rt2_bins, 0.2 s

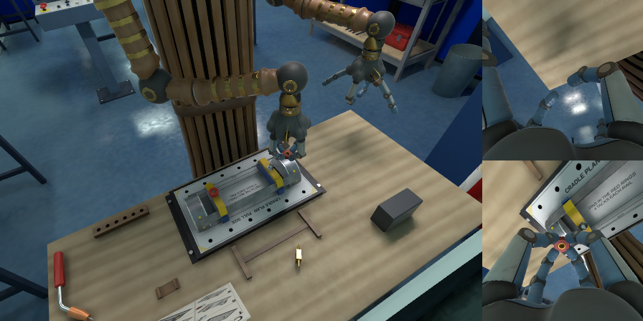R 327 181 163, 0 2 -100, -94 -34 -1, 27, tips 0 -23 178, 21 -1 178, 1 23 178, -25 1 178. L 138 540 167, 0 0 -100, 53 -85 0, 31, tips 0 26 162, 146 0 157, 0 -25 163, -145 0 158. Base. Camera 885 -69 813, -65 11 -75, 23 97 -6

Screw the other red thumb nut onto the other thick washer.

0 123 99 126 128 128 150 239 128 128 128 128 128 128 128 128 128 128 127 128 128 128 128 128 128 128 214 128 128 128 128 128 128 128 128 128 128 128 128 128 128 128
